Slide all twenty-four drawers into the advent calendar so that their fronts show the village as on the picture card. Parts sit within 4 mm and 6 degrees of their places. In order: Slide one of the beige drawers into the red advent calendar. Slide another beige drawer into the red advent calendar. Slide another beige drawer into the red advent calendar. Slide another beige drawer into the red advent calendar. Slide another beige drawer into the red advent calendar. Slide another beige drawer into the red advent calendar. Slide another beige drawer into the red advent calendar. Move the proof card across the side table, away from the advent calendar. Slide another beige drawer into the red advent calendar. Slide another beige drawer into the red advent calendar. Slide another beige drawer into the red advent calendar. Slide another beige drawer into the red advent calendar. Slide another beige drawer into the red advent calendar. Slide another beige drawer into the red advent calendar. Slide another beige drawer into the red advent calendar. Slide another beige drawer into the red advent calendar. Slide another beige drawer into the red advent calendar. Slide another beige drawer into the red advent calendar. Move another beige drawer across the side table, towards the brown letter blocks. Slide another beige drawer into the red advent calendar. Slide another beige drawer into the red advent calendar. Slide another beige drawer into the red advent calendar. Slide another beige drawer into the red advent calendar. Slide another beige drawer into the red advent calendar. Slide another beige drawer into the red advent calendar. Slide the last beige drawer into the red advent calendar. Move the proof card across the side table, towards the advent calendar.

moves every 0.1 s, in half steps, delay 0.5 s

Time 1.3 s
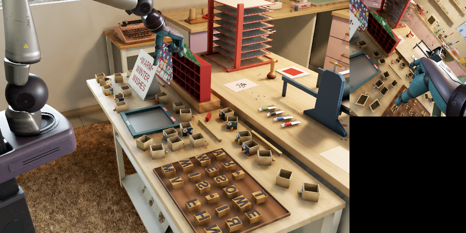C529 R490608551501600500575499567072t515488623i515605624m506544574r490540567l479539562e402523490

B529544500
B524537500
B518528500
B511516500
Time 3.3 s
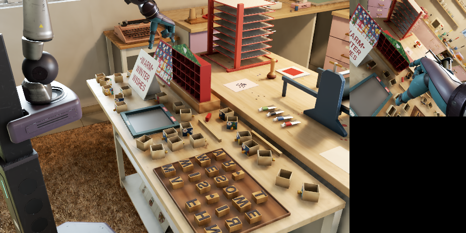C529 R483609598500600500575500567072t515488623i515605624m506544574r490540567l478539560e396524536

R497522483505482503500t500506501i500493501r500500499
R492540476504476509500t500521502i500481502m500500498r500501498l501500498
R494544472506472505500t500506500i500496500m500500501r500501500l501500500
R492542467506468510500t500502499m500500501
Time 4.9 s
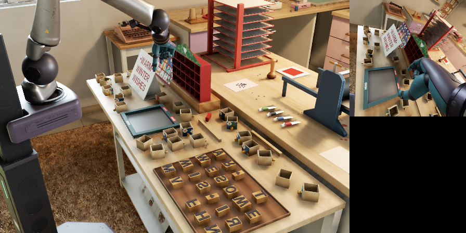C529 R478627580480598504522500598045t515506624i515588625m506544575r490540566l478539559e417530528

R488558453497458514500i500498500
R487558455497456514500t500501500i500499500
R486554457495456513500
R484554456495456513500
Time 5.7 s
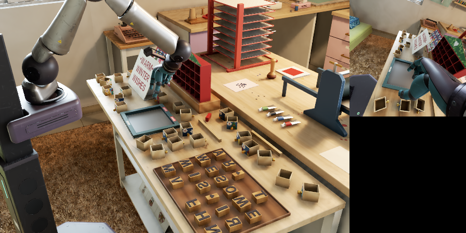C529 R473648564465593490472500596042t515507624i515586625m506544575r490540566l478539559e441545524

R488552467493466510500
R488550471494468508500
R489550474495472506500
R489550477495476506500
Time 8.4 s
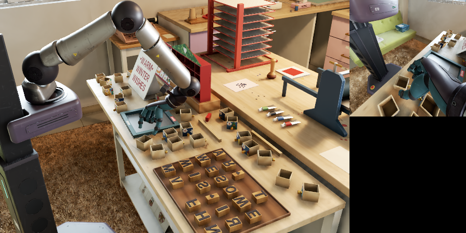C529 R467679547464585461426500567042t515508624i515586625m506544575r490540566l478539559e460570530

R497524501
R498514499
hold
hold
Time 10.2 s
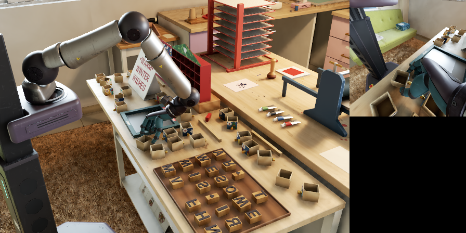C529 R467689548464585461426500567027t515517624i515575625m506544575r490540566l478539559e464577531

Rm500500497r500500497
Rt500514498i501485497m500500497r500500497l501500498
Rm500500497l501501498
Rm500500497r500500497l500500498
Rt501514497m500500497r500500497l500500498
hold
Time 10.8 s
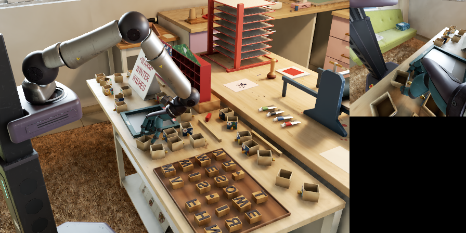C529 R467689548464585461426500567024t515519624i516573625m506544572r490540563l479539557e464577531

Ri502486497m500500497r500501497l500501498
R498500499
R498490499m500500497l500501498
R500474500500502500500
R502456501500506500500m500501498r500501499l500501499
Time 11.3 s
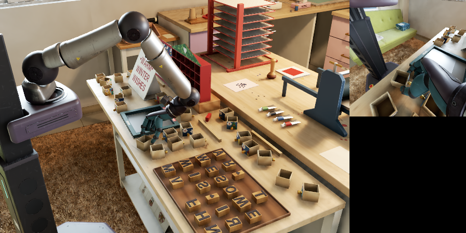C529 R467689548464585461426500567024t515519624i515573625m506544567r490540559l479539553e464577531

R501446503500512500500
R502446505500518500500
R503452508500526500500r499501499
R506462510500534500500
R509470513500540500500
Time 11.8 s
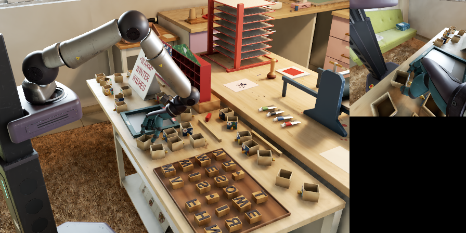C529 R467686548464585461426500567024t515519624i515573625m506544564r490541557l478541551e463575530

R512478517500544500500
R513482518500548500500
R513488518500548500500
R513490518500548500500
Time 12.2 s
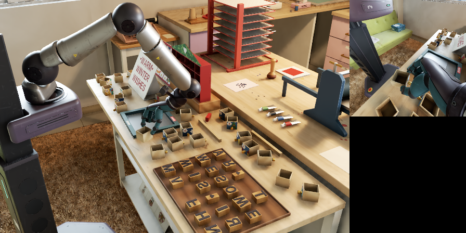C529 R468677549460585465434500575025t515519624i515573625m506545563r490542556l478541551e459568527

R514492521500548500500
R516492522500550500500
R513494522500550500500e479470485
R511494522500548500500
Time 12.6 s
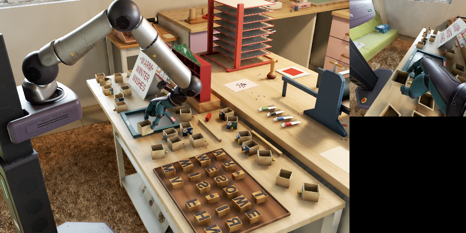C529 R469673553453585476456500590025t515519624i515573625m506545563r490542556l478541551e457565522

R511494523501548498500
R512494524501548498500
R511496526500548500500
R512496524500548500500
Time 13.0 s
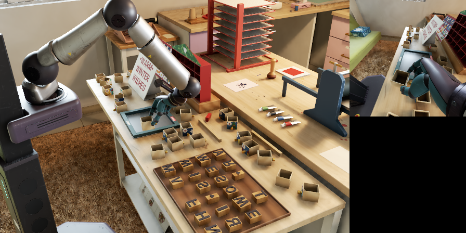C529 R472672557448585490483500598025t515519624i515573625m506545563r490542556l478541551e455563519

R511496523500550500500
R509496522501550498500
R508498524501548498500
R508500524500548500500
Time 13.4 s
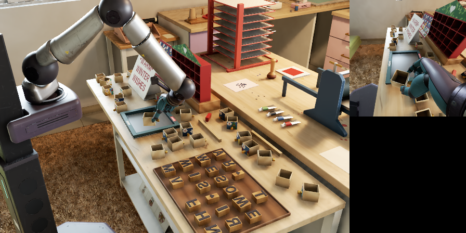C529 R474670561447585506511500599025t515519624i515573625m506545563r490542556l478541551e452560516

R508500524500548500500
R510498525500548500500
R510498525500548500500
R510498525498548499500
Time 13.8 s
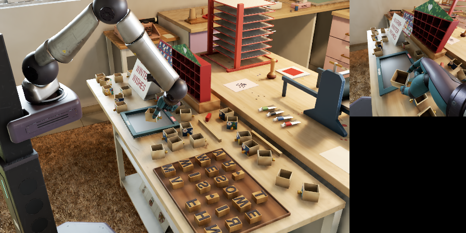C529 R477670566451585520539500592025t515519624i515573625m506545563r490542556l478541551e449556513

R510498525499550497500e471478478
R508498524501548498500
R507498522501544498500
R505498521500540500500
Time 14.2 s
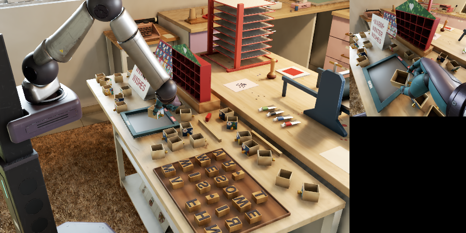C529 R479669571458585533563500578025t515519624i515573625m506545563r490542556l478541551e446554510

R503500520499538502500e484484501
R502500523499538502500
R503504526498540499500
R507520526500544500500
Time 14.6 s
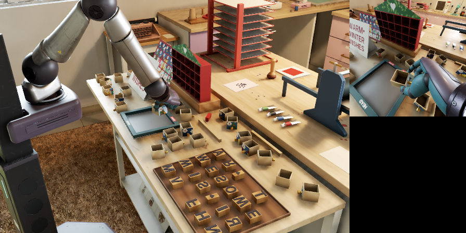C529 R482669576470585543582500557025t515519624i515573625m506545563r490542556l478541551e444554504

R513518527501546498500
R513516527498548499500e482466641
R511518526498548499500e472470652
R506508523500544500500e454470647
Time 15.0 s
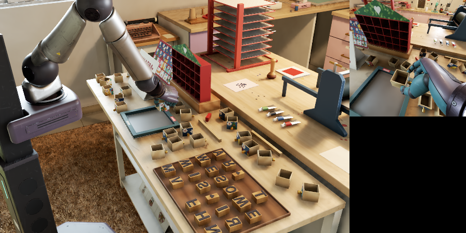C529 R483665580479585549593501538025t515519624i515573625m506545563r490542556l478541551e441550509

R503514517499536502500e446482650
R503498515500530500500e425480652
R503498515500526500500e412492660
R505498516500526500500e399506664
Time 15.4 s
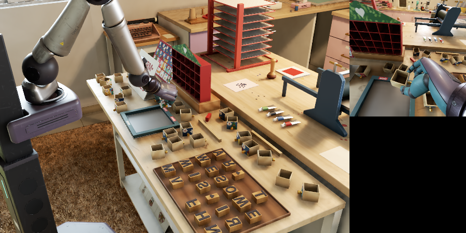C529 R485667585492585552599502512025t515519624i515573625m506545563r490542556l478541551e440544532

R507500517500526500500e389522661
R507498517499528497500e384534649
R509498518499530497500e376546639
R511498522499538497500e364558631
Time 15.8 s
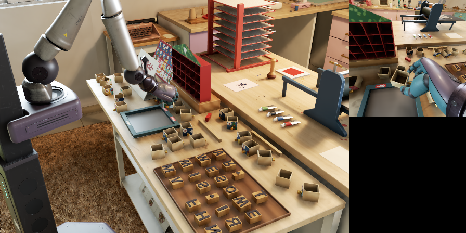C529 R487667588503585553600501492025t515519624i515573625m506545563r490542556l478541551e433544559

R513496527500544500500e362562612
R514496530501548498500
R515496528501550498500
R515498528499550497500
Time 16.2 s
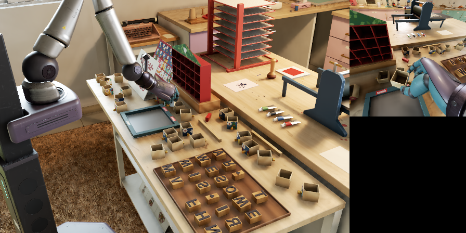C529 R488667591511585551597501477025t515519624i515573625m506545563r490542556l478541551e416550586

R515500528498548499500
R514498530498548499500
R514498530500546500500
R513498531500544500500e498486490
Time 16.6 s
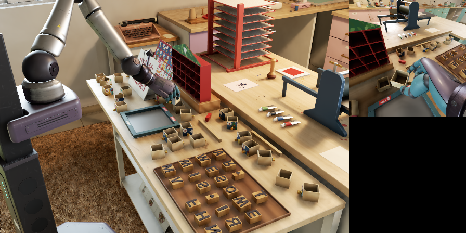C529 R491666595523585547589501454025t515519624i515573625m506545563r490542556l478541551e397562604

R515498532500540500500
R517498529500536500500e526480484
R520498526500532500500e535480484
R528500523500528500500e547482483
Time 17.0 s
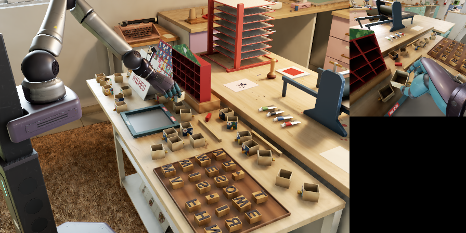C529 R494666600536585538572501431025t515519624i515573625m506545563r490542556l478541551e389567608

R534498526500522500500e551486483
R541498525500516500500e556488482
R542498524e553488480
R538500517
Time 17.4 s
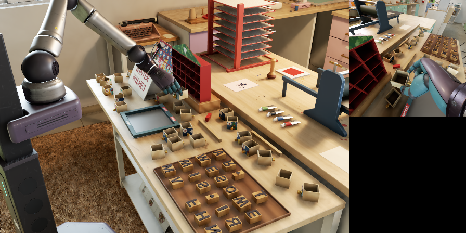C529 R497665605544585529554501416025t515519624i515573625m506545563r490542556l478541551e393566607

R530500511e533490483
hold
hold
hold
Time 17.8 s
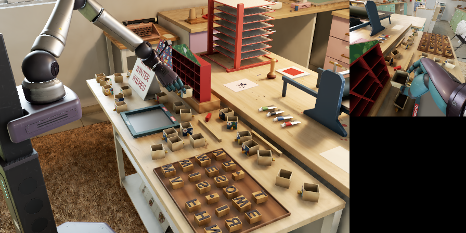C529 R503665609547585523543500410025t515519624i515573625m506545563r490542556l478541551e402566605

hold
hold
hold
R502502496500502500500
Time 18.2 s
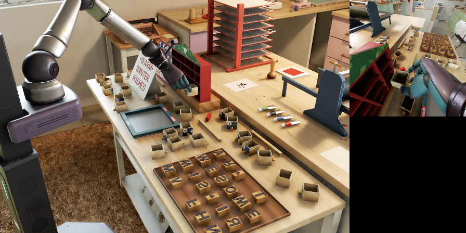C529 R507665611547585522542500409025t515519624i515573625m506545563r490542556l478541551e406566604

hold
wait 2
R500502500502500496500e496488495
R500502504504500493500
R501502507503498490500e491494500
